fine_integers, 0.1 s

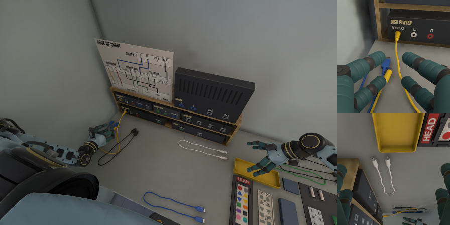R 515 -192 922, -4 50 -87, -100 -8 0, 112, tips 19 -66 131, 19 66 131, -19 66 131, -19 -66 131. L 377 531 878, 93 22 -31, 23 -97 0, 19, tips 18 18 131, 19 -18 131, -19 -18 131, -19 18 131. Base. Head 26 49. Camera 123 35 1521, 59 29 -75, 43 -90 0
51518,-19238,92217,-20131,18564,5426,11170,1858,-6587,13115,1857,6575,13119,-1857,6571,13121,-1857,-6573,13120,37671,53084,87757,-24235,-2804,-17566,1947,1815,1770,13066,1857,-1797,13111,-1857,-1798,13099,-1857,1805,13108,0,0,0,4493,8500

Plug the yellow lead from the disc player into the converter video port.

51522,-19246,92212,-20133,18570,5433,11170,1858,-6583,13117,1857,6567,13123,-1857,6567,13123,-1857,-6567,13123,39126,54207,86575,-24442,-2400,-17696,2005,1815,1851,13065,1857,-1807,13106,-1857,-1764,13118,-1857,1791,13142,-2,0,1,4482,8497
